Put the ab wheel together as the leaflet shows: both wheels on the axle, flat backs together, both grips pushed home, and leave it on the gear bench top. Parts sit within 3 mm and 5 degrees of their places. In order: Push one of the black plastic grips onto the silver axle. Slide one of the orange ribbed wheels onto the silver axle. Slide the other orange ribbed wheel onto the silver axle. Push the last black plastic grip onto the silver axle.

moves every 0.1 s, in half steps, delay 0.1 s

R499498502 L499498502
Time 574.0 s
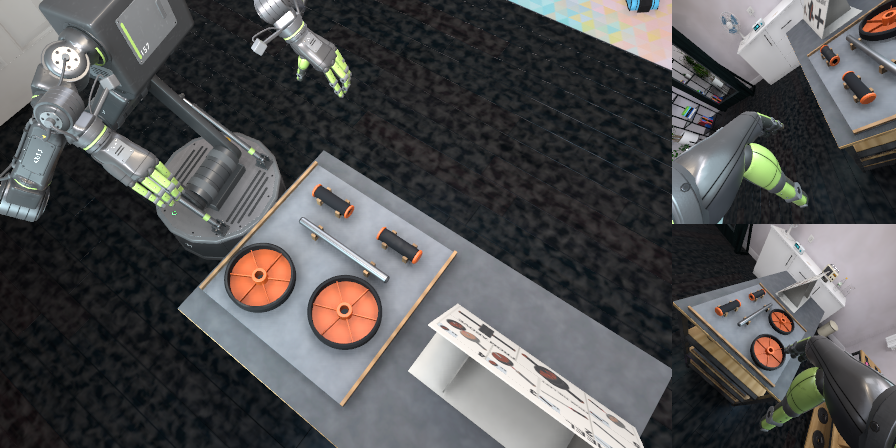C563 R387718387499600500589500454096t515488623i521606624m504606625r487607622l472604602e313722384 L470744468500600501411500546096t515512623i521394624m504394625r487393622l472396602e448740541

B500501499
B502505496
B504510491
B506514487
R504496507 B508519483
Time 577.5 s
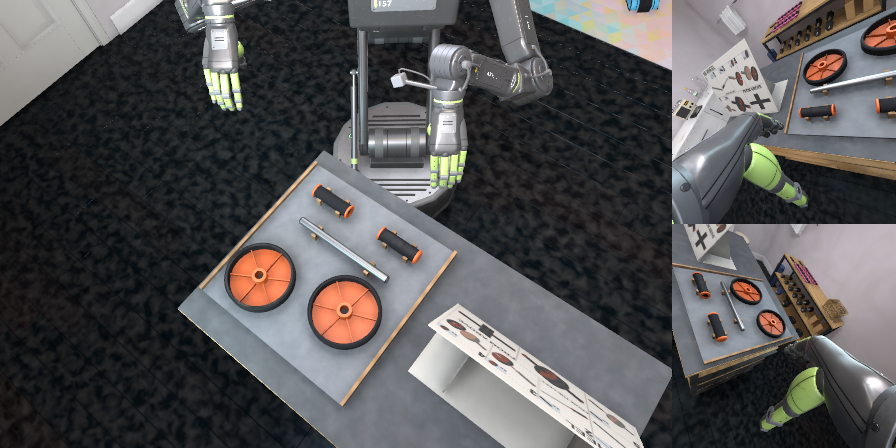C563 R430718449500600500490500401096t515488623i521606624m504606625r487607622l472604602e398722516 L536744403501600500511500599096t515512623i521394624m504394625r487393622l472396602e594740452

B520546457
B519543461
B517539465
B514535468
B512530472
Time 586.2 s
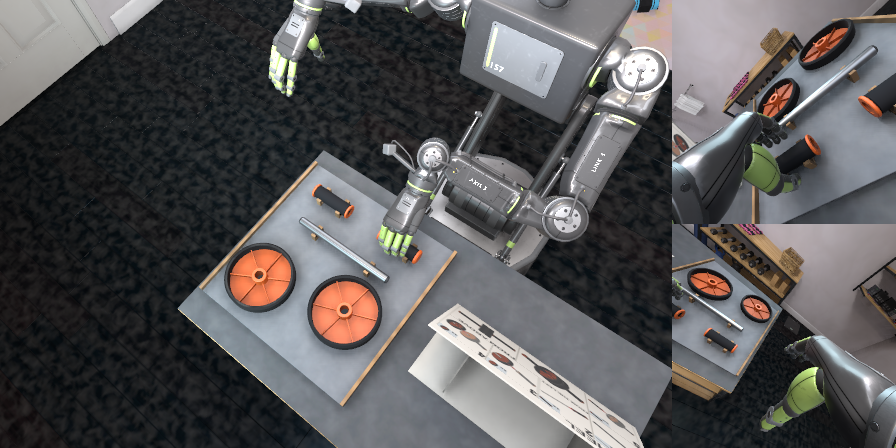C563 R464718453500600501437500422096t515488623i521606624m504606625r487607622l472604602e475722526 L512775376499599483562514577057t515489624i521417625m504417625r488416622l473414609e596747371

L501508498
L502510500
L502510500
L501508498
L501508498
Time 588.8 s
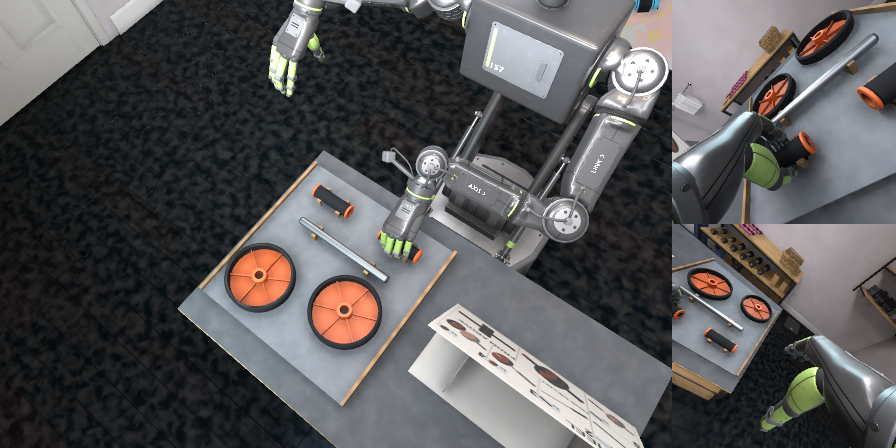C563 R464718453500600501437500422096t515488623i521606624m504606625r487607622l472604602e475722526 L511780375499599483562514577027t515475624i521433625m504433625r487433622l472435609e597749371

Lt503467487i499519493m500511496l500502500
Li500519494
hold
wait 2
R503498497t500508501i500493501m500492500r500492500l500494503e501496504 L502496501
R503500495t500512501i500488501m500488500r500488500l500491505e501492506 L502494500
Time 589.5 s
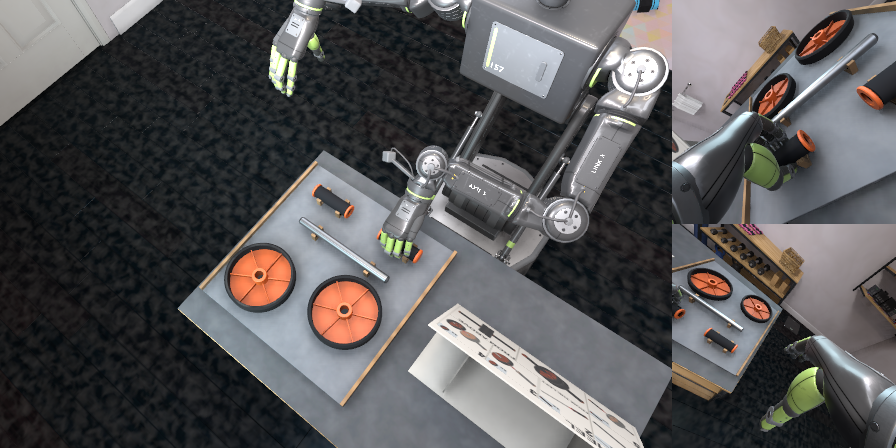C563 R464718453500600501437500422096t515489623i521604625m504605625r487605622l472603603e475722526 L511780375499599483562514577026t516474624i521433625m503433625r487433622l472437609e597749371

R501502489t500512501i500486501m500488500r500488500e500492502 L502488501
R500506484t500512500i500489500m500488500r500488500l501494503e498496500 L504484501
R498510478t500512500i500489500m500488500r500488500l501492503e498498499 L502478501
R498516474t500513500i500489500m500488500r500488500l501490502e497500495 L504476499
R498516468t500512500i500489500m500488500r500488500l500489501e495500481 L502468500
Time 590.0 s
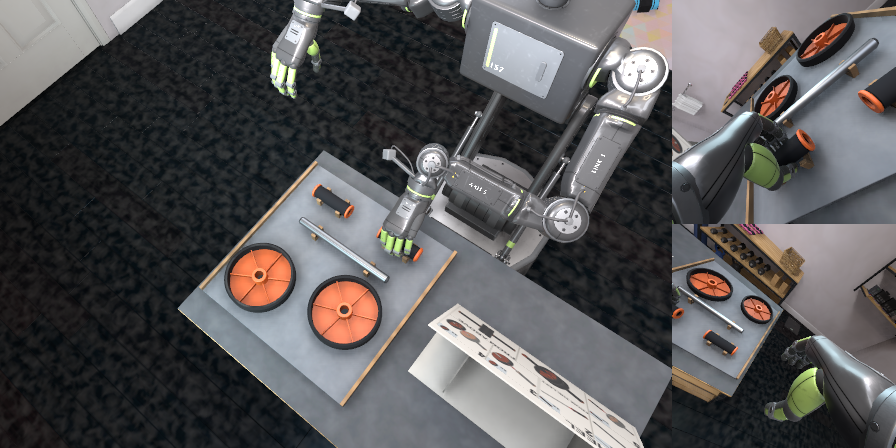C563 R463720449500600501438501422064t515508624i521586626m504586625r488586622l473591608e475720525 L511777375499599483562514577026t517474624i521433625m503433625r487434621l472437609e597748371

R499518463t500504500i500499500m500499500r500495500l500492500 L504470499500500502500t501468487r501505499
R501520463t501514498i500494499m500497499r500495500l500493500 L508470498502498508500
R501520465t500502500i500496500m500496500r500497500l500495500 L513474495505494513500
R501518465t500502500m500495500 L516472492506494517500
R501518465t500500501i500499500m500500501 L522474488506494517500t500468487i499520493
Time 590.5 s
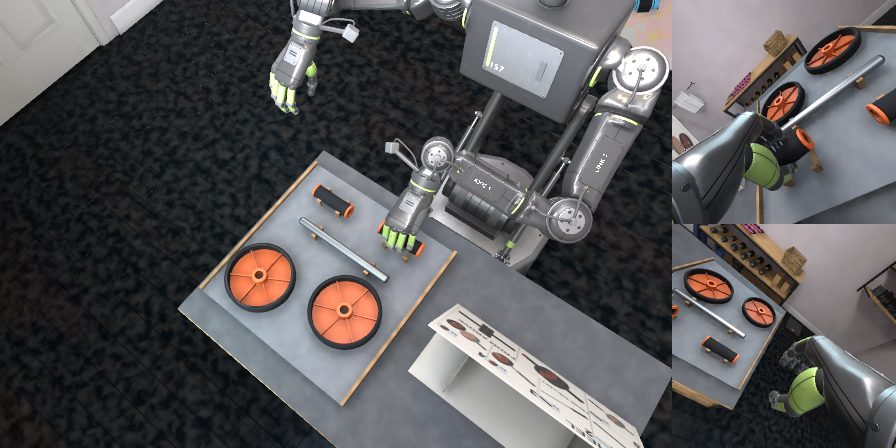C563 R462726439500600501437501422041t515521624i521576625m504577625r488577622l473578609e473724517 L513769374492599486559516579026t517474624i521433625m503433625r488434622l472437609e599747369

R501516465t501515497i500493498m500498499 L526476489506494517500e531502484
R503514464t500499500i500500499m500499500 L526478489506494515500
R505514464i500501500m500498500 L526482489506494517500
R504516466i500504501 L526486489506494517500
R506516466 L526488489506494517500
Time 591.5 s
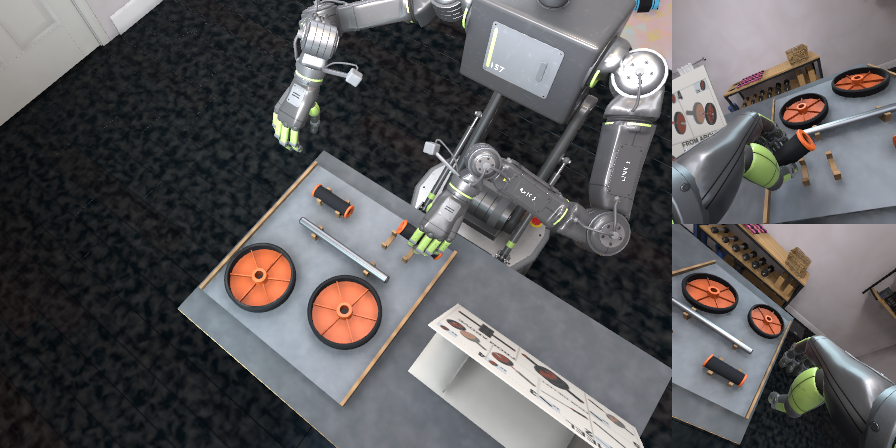C563 R463736420500600501437501422042t515519624i521575625m504575625r488576622l473577609e472730501 L524762369462592495543523587026t516474624i521434625m503433625r488435622l472437609e620753365

R510514467 L527492491507494519500
R512514466 L529492491507494519500
R514512466 L527494493507494519500e546510503
R513512464 L527494493507492519500e544508503
R515512463 L527494493507492519500
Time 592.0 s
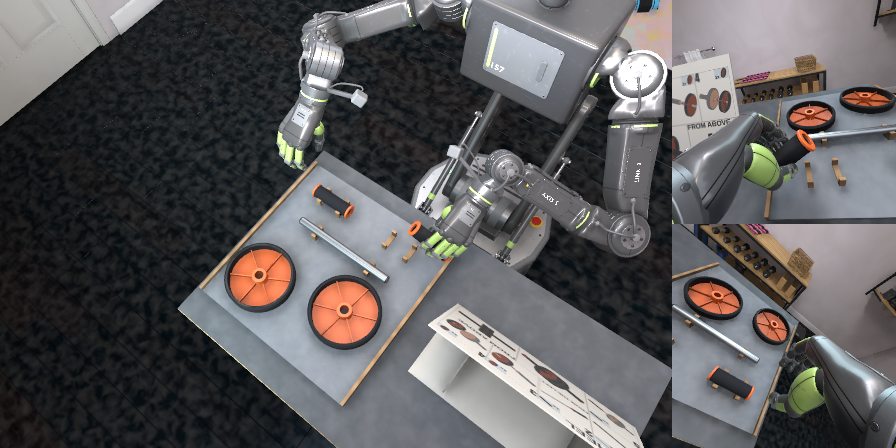C563 R465740411500600501437501422042t515518624i521575625m504575625r488576622l473577609e473732493 L530760366446584498534524591026t516474624i521434625m503433625r488435622l472437609e632756366

R515514463 L527496491507494519500
R516514465 L527496491507494521500
R516514465 L527496493507494521500
R516512465 L527494493507494519500
R518512465 L525494494507494519500
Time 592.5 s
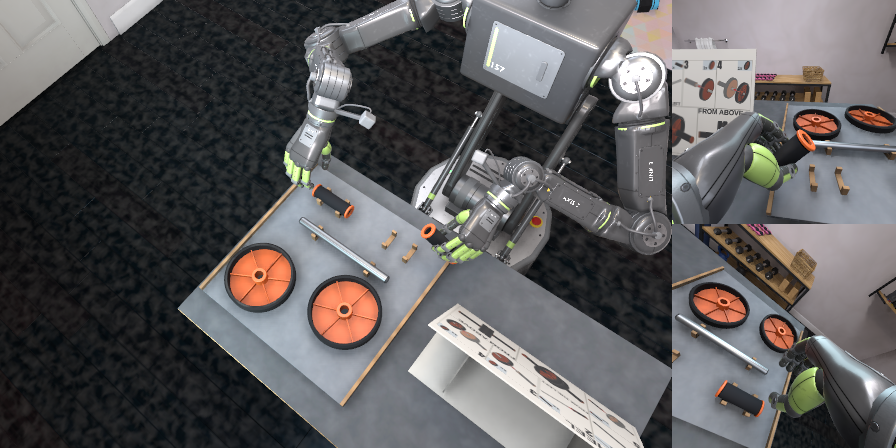C563 R469745401500600501437501422042t515518624i521575625m504575625r488576622l473577609e475734484 L536759364432573500524523594026t516474624i521434625m503434625r488435622l472437609e644760369

R518514465 L525498494507494519500
R517514463 L525498492505492519500
R516514465 L525498494507492519500
R514514467 L523498494507494519500e538502513
R517514469 L521498495507494519500
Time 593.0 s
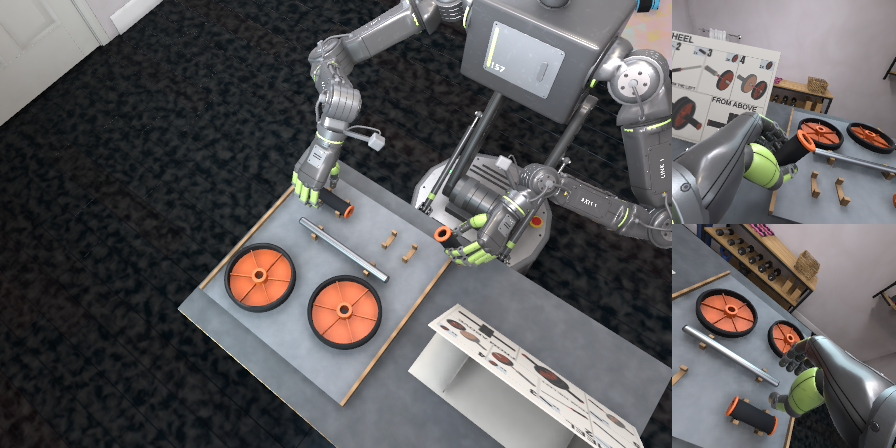C563 R473749391500600501437501422042t515518624i521575625m504575625r488576622l473577609e478736476 L542758362420560499514520597026t516474624i521434625m503434625r488435622l472437609e655762373

R519516468 L521500493507494519500
R519516470 L519502493507494519500
R520516472 L519502493507494519500
R518516473 L517504494507494519500
R517514471 L517506496507492519500
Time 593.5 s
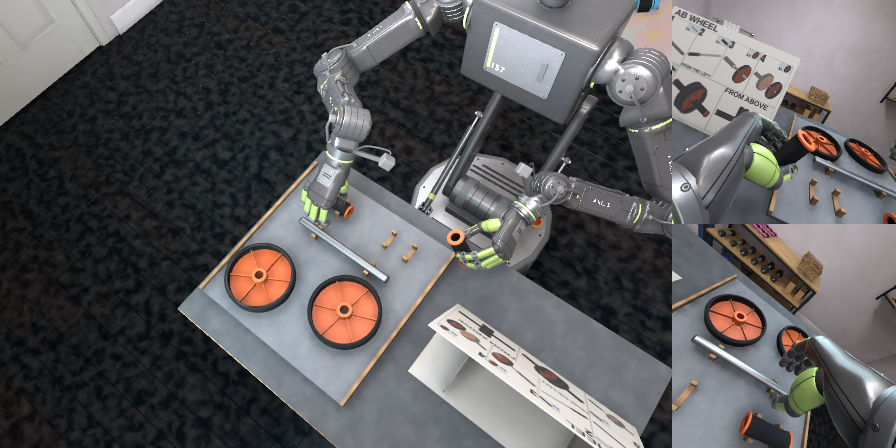C563 R478754382500600501437501422042t515518624i521575625m504575625r488576622l473577609e481738469 L547758360411546498506515599026t516474624i521434625m503434625r488435622l472437609e664764379

R518516473 L517510496507492519500
R518518475 L516512496507494519500
R517522477 L514512497507494519500
R515520478 L514512497507494519500e516516537
R515524478 L516514496507492519500e514518540
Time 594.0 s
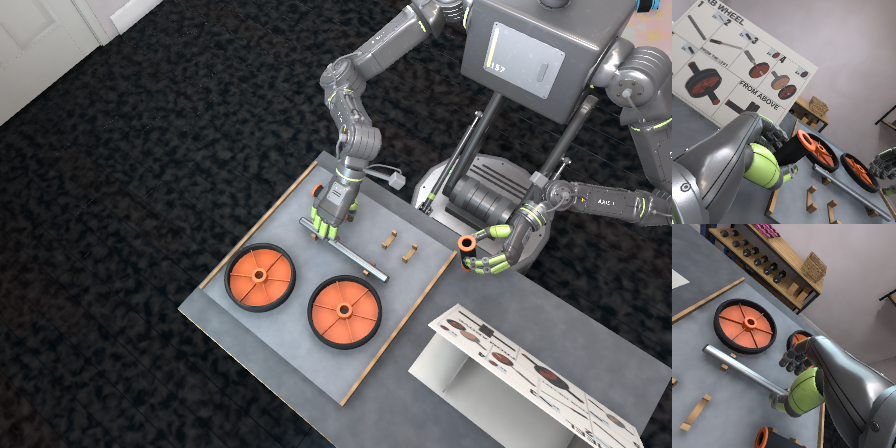C563 R482759375500600501437501422042t515518624i521575625m504575625r488576622l473577609e485740463 L550761358405529495497509600026t516474624i521434625m503434625r488435622l472437609e669768389

R517526477 L514516497507492519500e509522543
R518528481 L512516497507494519500t499467487m502510497r500505498
R515524484 L512512497504494517500
R511520487 L510510499503496514500
R510514489 L507510502504496509500e498520540
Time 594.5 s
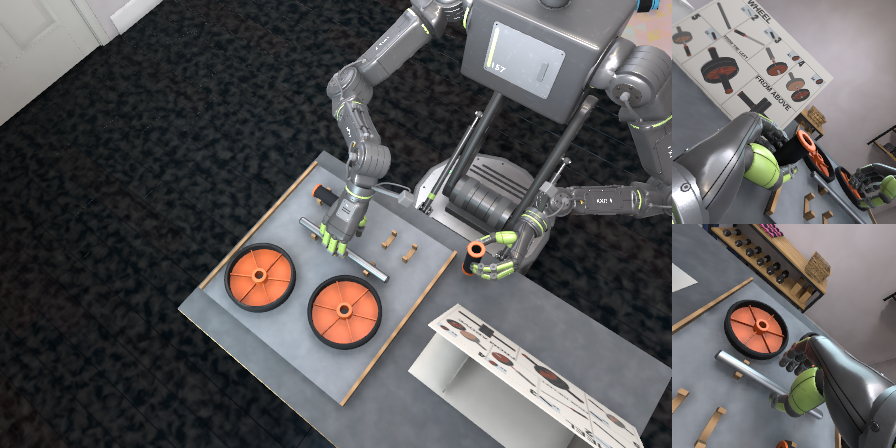C563 R486766369500600501437501422042t515518624i521575625m504575625r488576622l473577609e488743459 L554765356401514490491502600026t515474624i521434625m505433625r488434622l472437609e671774400

R506510492 L504506501502498508500e493518537
R503506497 L504502501501498504500e493514529
R502502500 L502500501
hold
hold
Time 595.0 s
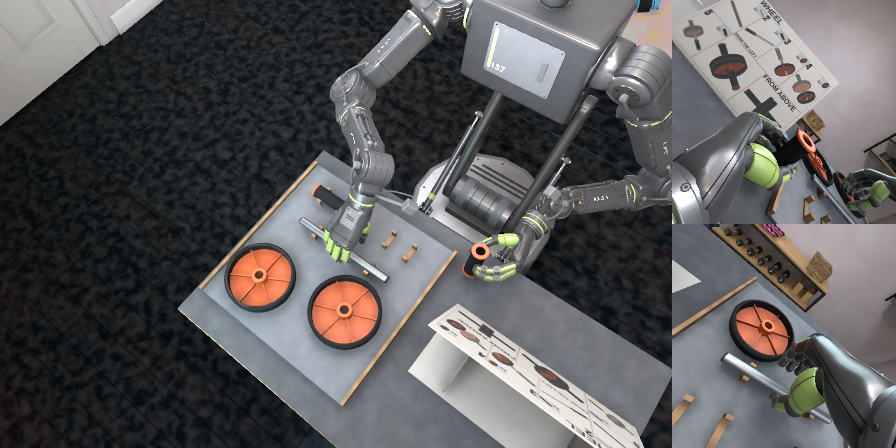C563 R487769367500600501437500422042t515518624i521575625m504575625r488576622l473577609e489743458 L555766356401510489489500599026t514474624i521434625m505433625r487433622l472437609e670777406

Lt502468488
hold
R501496504 L499498502
L497498505
R501496504
hold
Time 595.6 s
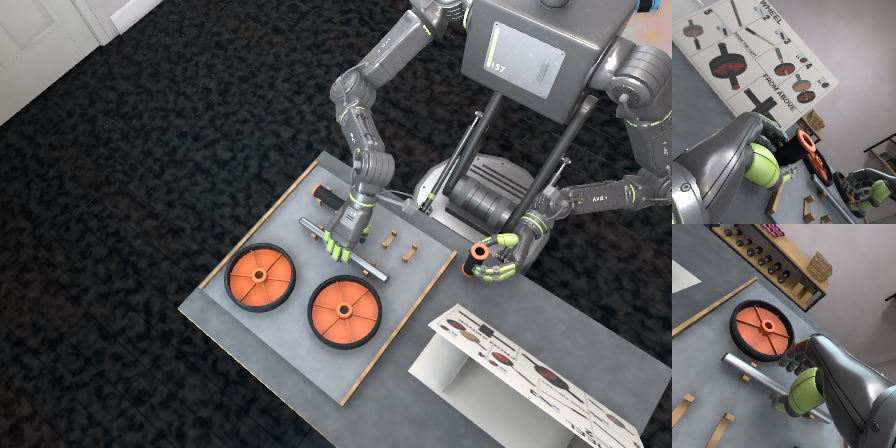C563 R487769367500600501437500422042t515518624i521575625m504575625r488576622l473577609e489743458 L554766357401510489489500599026t515474624i521434625m505433625r487434621l472437609e670777407

hold
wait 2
R499500502
R499504502 L498500500
R500508502 L498502500
R500508502 L498502500
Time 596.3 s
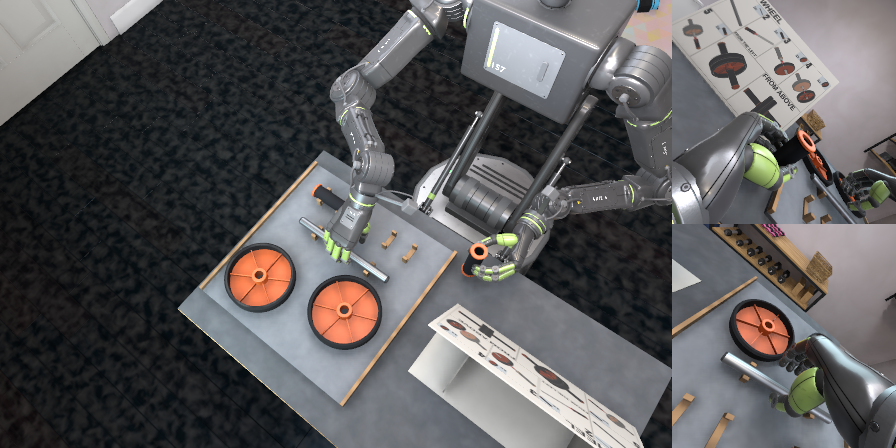C563 R487770367500600501437500422042t515518624i521575625m504575625r488576622l473577609e489744459 L554767356401510489489500599026t515474624i521434625m505433625r487434621l472437609e669777407

R500510502 L500502502
R500510502 L500502502500500498500
R500510502 L500504502t503467488m499510497
R500510502 L500502500
R500510502 L500502500500500498500
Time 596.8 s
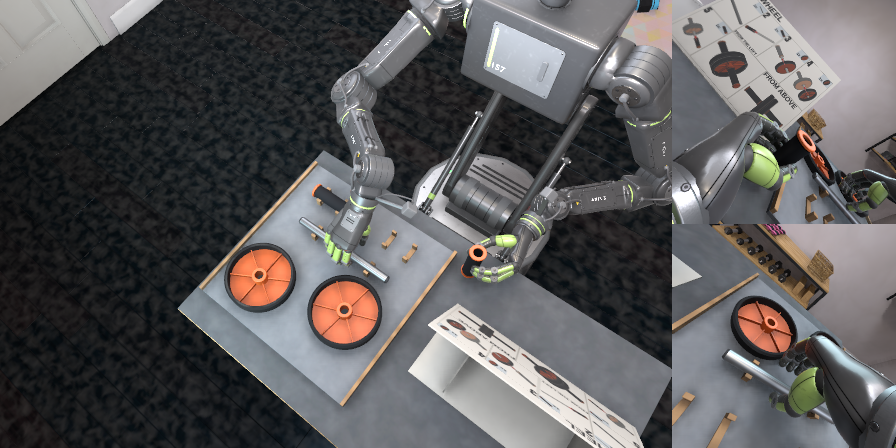C563 R487773367500600501437500422042t515518624i521575625m504575625r488576622l473577609e490745459 L554768356401511489489500599026t516474624i521434625m504433625r487434621l472437609e669777407

R500508502 L500502502
R500508502 L500502502
R500510502 L502502500501500498500
R500510502 L502502500
R500508502 L500502502
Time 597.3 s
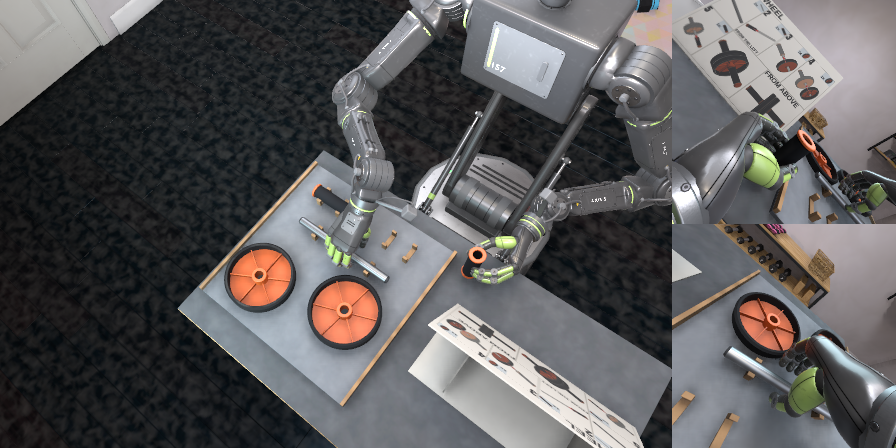C563 R487776367500600501437500422042t515518624i521575625m504575625r488576622l473577609e490747460 L554769356401513489489500599026t516474624i521434625m504433625r487434621l472437609e670777406

R500508500 L500504502
R500508500 L500502500500500498500
R500508502 L500502500
R500508502 L500502500
R500506502 L500502502
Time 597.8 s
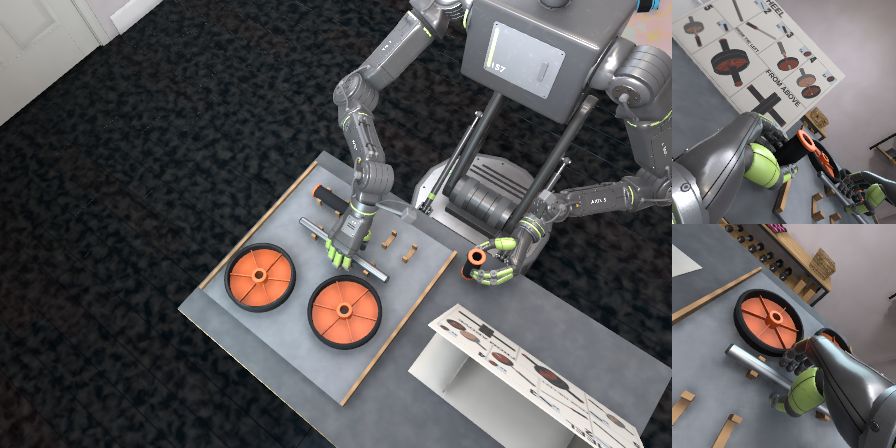C563 R487779367500600501437500422042t515518624i521575625m504575625r488576622l473577609e491748460 L554771355402514489489500599026t516474624i521434625m504433625r487434621l472437609e670777406

R500504500
hold
hold
L500498502
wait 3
L500498502500500498500
hold
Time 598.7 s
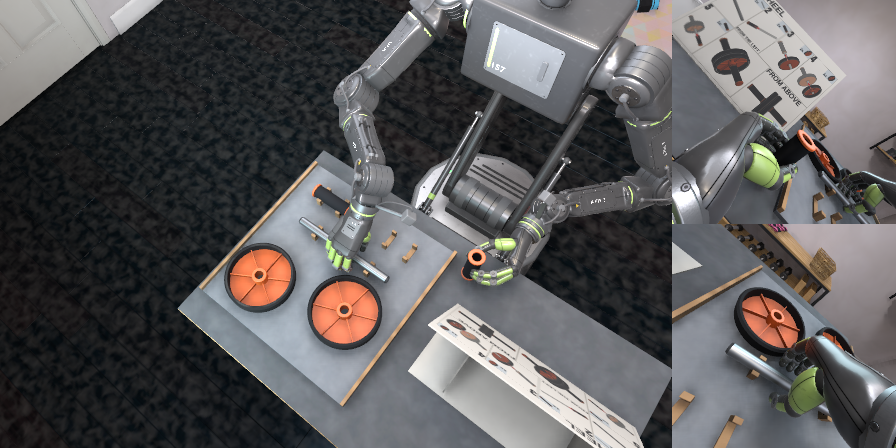C563 R487780367500600501437500422042t515518624i521575625m504575625r488576622l473577609e491748460 L554771355402514489489500599026t516474624i521434625m504433625r487434621l472437609e670777406

L500498502t501467487m501510496
L500500502
L500502500
L500502500
L502502500
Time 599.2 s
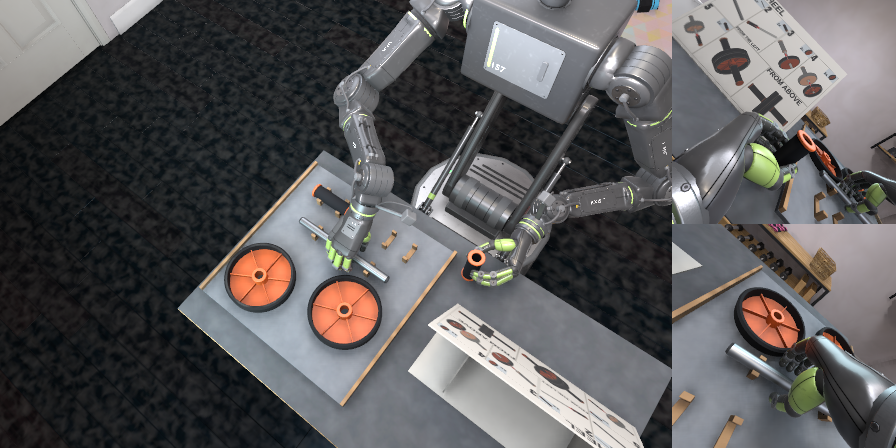C563 R487779367500600501437500422042t515518624i521575625m504575625r488576622l473577609e491748460 L554772355402514489489500599026t516474624i521434625m505434625r487434621l472437609e669777407

L502502501
L500502502
hold
L500500500500502498500
hold
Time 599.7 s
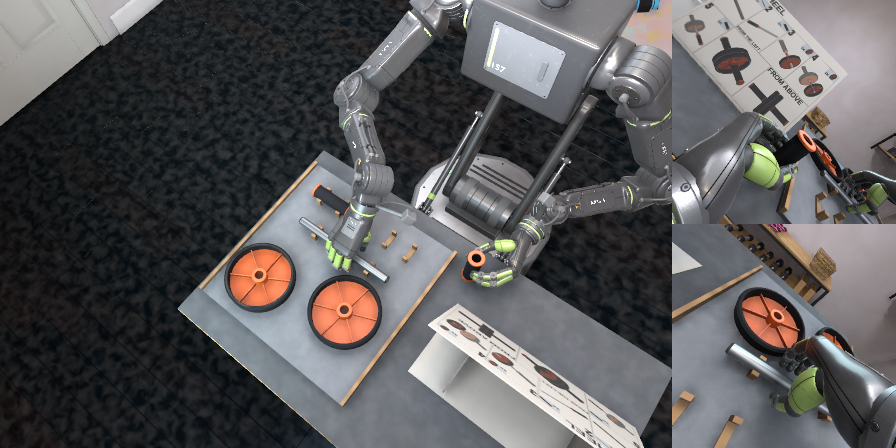C563 R487779367500600501437500422042t515518624i521575625m504575625r488576622l473577609e491748460 L554772355402515490490501599026t516474624i521434625m505434625r488434621l472437609e670777406

L500500502500500500500
L500498502500500500500
hold
hold
hold
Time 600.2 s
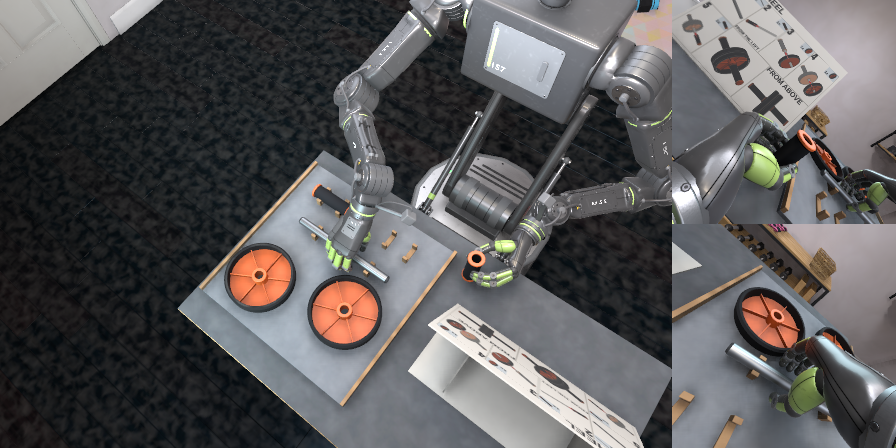C563 R487779367500600501437500422042t515519624i521575625m504575625r488576622l473577609e491748460 L554772355402515490490501600026t516474624i521434625m505434625r488435621l472437609e670777406

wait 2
Rt500503500i500498500m500497500r500497500l500497500
Rt500505500i500496500m500495500r500495500l500495500
Rt500505500i500496500m500495500r500495500l500495500
Rt500504500i500496500m500495500r500495500l500495500
Rt500504500i500496500m500495500r500495500l500495500
Ri500496500m500495500r500495500l500495500
Rt500504500i500496500m500495500r500495500l500495500
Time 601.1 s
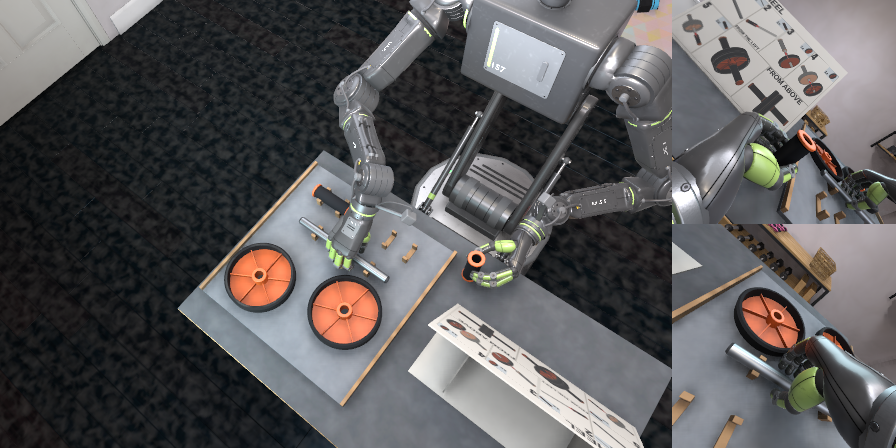C563 R487779367500600501437500422027t515525624i521568625m504567625r488567622l472569609e491748460 L554772355402515490490501600026t516474624i521434625m505434625r488435621l472437609e670777406

Rt500504500i500496500m500495500r500495500l500495500
Rt500504500i500496500m500495500r500495500l500495500
Rt500504500i500496500m500495500r500495500l500495500
Rt500504500i500496500m500500499r500494500l500495500 Lt500467487
Rt499500500i500496500r500500499l500495500
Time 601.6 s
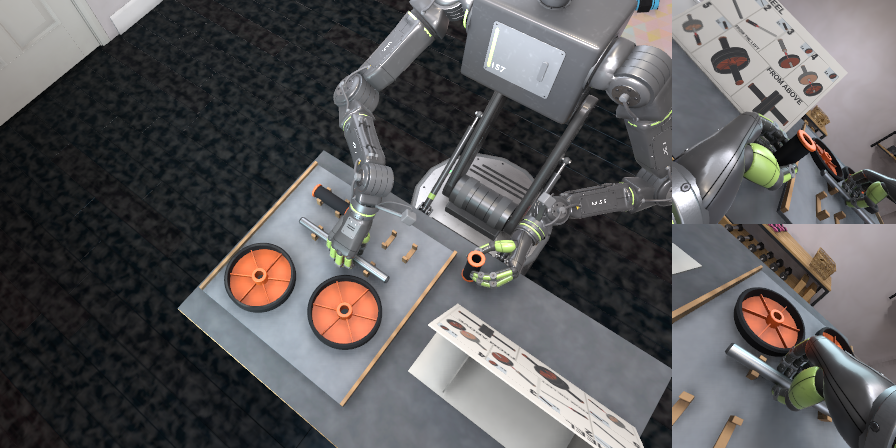C563 R487779367500600501437500422018t515530625i521563625m504562626r487561622l472561609e491748460 L554772355402515490490501600026t516474624i521434625m505434625r488435621l472437609e670777406

Ri500496500l500495500
Rt500510497i500496499m500496499r500497499l500499500
Rt502523492i500490496m500492498r500497499
Rt504534486i499483493m500489497r501496499
Rt504534485i499482493m501489496r501494498
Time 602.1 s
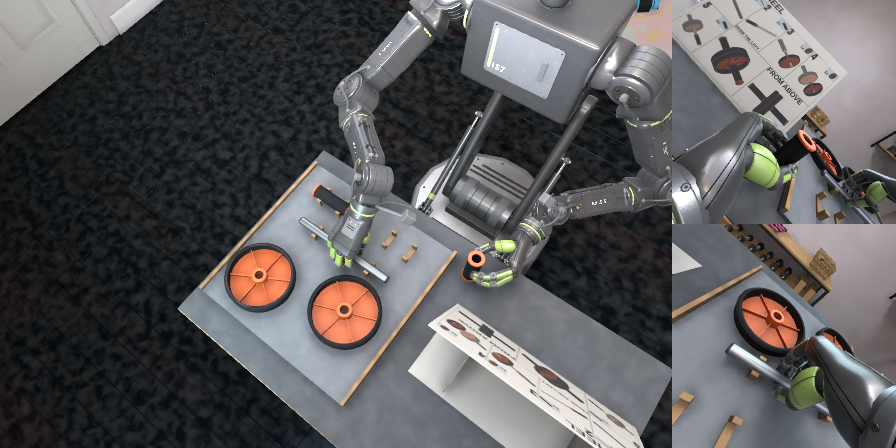C563 R487779367500600501438500422014t515532624i521561625m504562625r487561622l472558609e491748460 L554772355402515490490501600026t516474624i521434625m505434625r488435621l472437609e670777406

hold
Ri499482493m501489495r500495498
Rr500494498
Rm500488495
hold
R500496502
R500494502
R500490502
R500484502
R500476502
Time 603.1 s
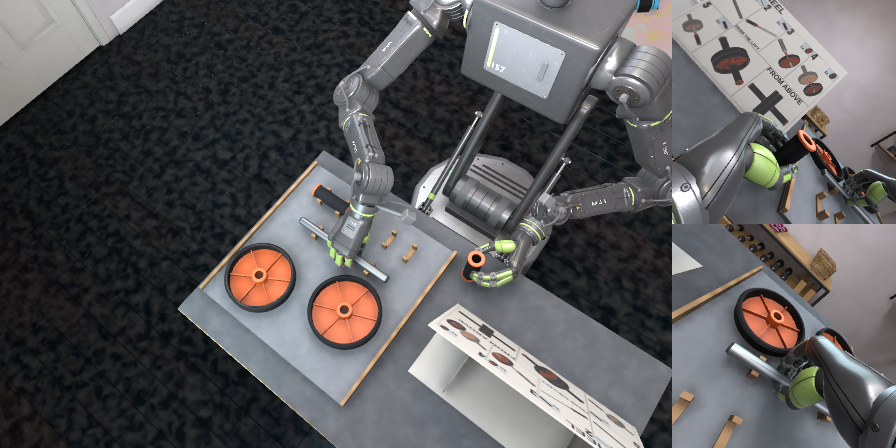C563 R487779367500600501438500422014t515533624i521561625m504562625r487561622l472558609e491748460 L554772355402515490490501600026t516474624i521434625m505434625r488435621l472437609e670777406

R502470501
R502470501
R500476502
R500484502
R500488502
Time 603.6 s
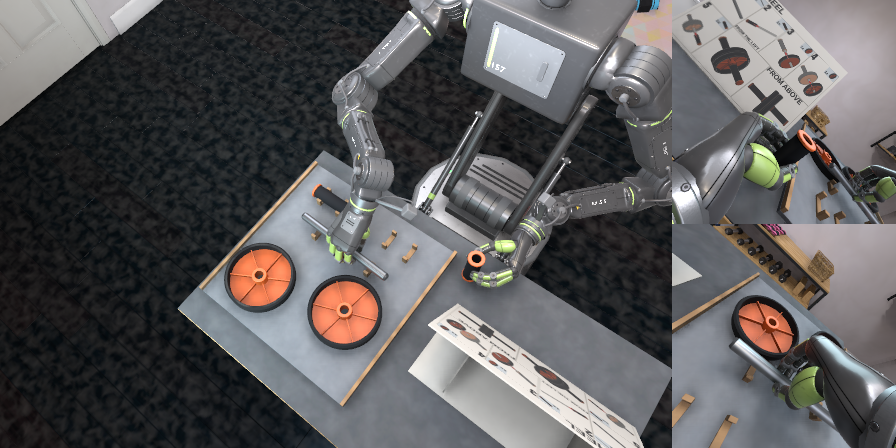C563 R487773367500600501437500422014t517533624i521561625m504561626r487558621l472558609e490745459 L554772355402515490490501600026t516474624i521434625m505434625r488435621l472437609e670777406

hold
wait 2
Rt501532485m500488494
hold
hold
R500494502
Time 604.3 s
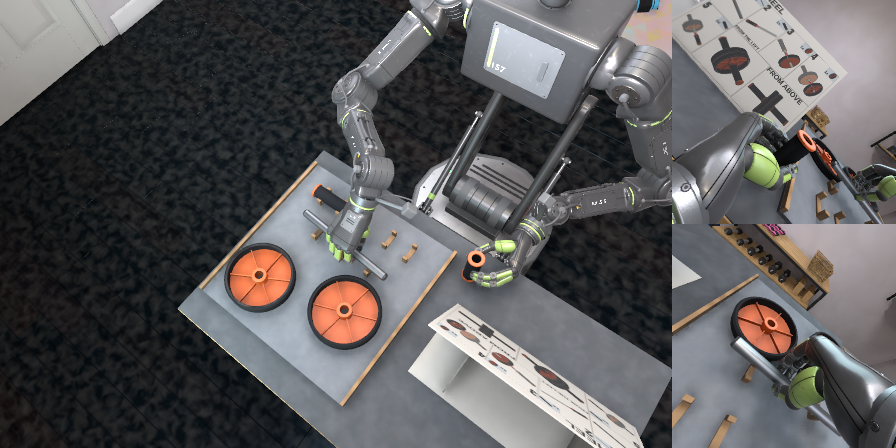C563 R487772367500600501437500422013t517533624i521562625m503560625r487558621l472558609e490745458 L554772355402515490490501600026t516474624i521434625m505434625r488435621l472437609e670777406

R500490502498500499500 Lt499467487m500509497r501504499
R500480502495500497500
R503474503493502496500
R505466505492502492500
R505462505489502490500t500532486r501498500
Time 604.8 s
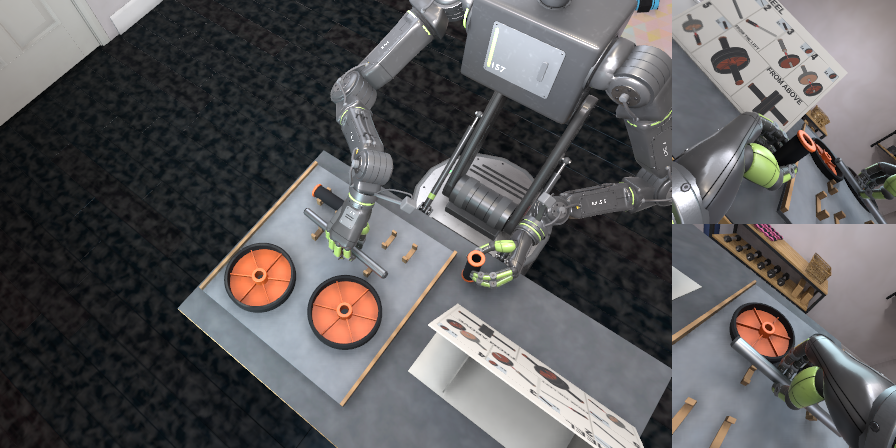C563 R488767367504600496437499423013t517533624i521562625m503560625r487558621l472558609e489745459 L554772355402515490490501600026t515474624i521434625m504433625r488434621l472437609e670777406

R505456503487502489500
R507454502486502487500
R511454501486502487500
R511454503485504489500
R511456503484504487500
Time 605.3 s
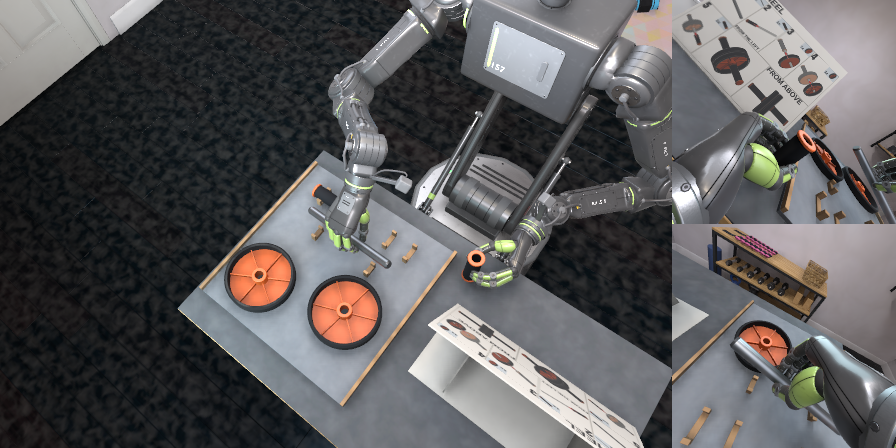C563 R490756366514597482435496424013t516533624i521561625m503561625r488558621l472558609e488745461 L554772355402515490490501600026t515474624i521434625m504433625r488434621l472437609e670777406

R511458503484504485500
R513458503482502484500e495504512
R517458504479502483500t499532486r500497499e495506514
R519456503479504483500
R521454503479504483500
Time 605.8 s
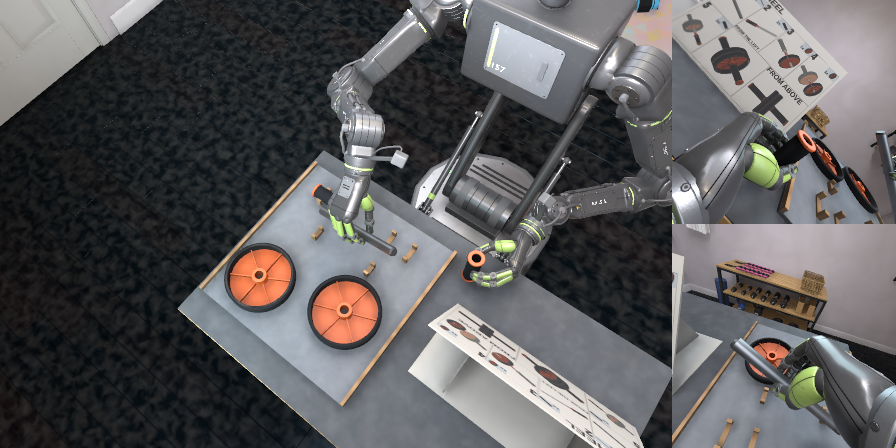C563 R495744366528590465431493427014t515533624i520561625m503561625r488558621l472558609e487746464 L554772355402515490490501600026t515474624i521434625m504433625r488434621l472437609e670777406

R523456502479504483500
R524458504479504483500
R526460504479504483500m502487493
R528462503479504483500
R530464503479504483500
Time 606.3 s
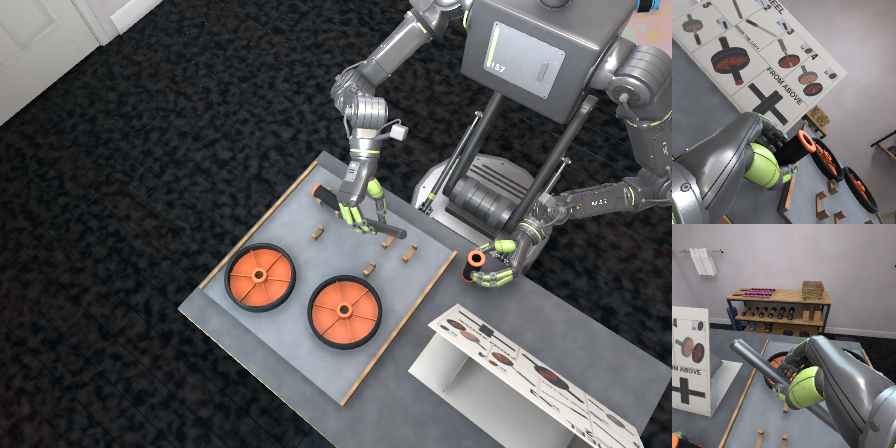C563 R502733366540575448427491432014t515532624i520561625m504561625r488559621l472558609e490751465 L554772355402515490490501600026t515474624i521434625m504433625r488434621l472437609e670777406

R532466502479504483500
R533466500479502483500
R535468499479502483500
R534470497479504483500
R534476497482504484500
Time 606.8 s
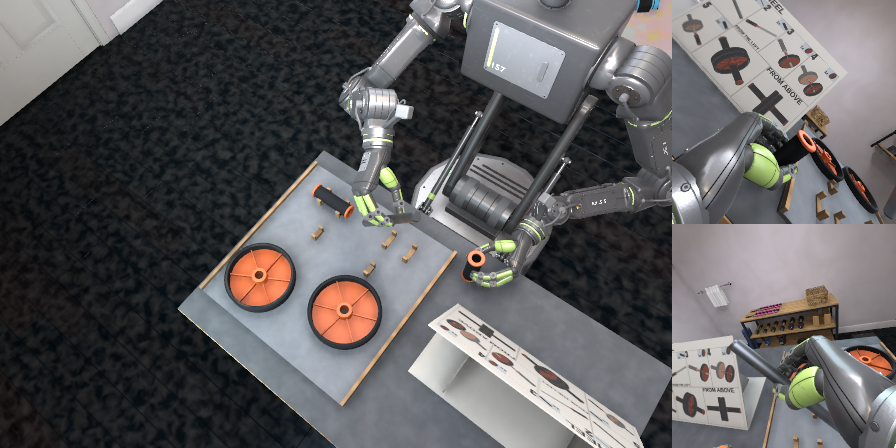C563 R511724365549556433424490436014t515532624i521561625m505560625r488558621l472558609e495757464 L554772355402515490490501600026t515474624i521434625m504433625r488434621l472437609e670777406

R534476497484504487500
R537474499487502489500
R538474497487502489500
R540476496487502491500e510502489 Lt501467488m500510497
R542476496489502490500e499494494
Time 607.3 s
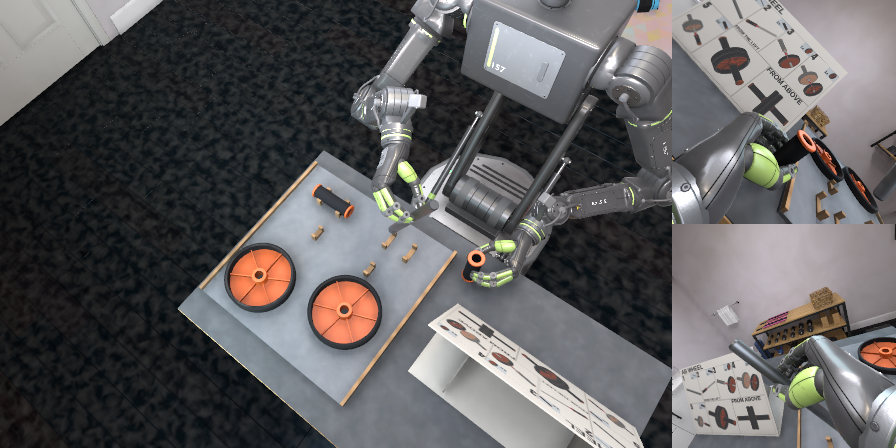C563 R521718363552542426421490439014t515532624i521561625m505560625r488558621l472558609e501760460 L554772355402515490490501600026t515474624i521434625m504433625r488434621l472437609e670777406

R542476496487502491500i500483493e497490495
R542480496487502489500e500494492
R542480496487502489500e499494490
R544480495489502490500t500533485i499485494r500496499e501492487
R544482493489502490500e505492486
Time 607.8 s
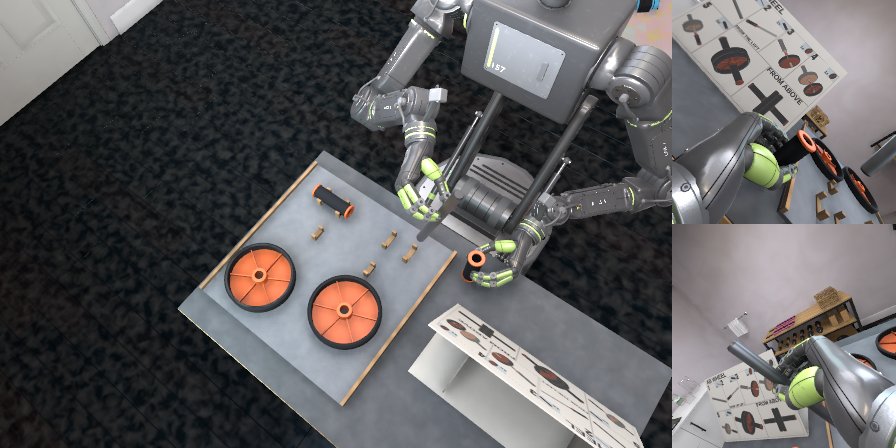C563 R533712361554528421419492442014t515532624i522560625m505560625r488559621l472558609e500758458 L554772355402515490490501600026t515475624i521434625m504433625r488434621l472437609e670777406

R544486493487502491500e508498490
R544490495487500491500e509498487
R546494495489500490500e509498487
R544498493492502492500e509496485
R539504492492502494500e507494488
